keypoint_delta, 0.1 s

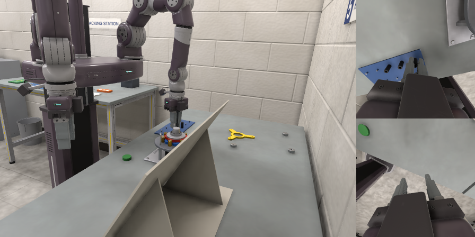R -281 262 587, 0 100 0, 22 0 -98, 50. L 4 355 1000, 0 100 0, -80 0 -60, 13. Base. Camera 409, 1 31 95, 100 -4 0

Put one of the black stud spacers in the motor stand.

R500500500 L506477480510499509489499494
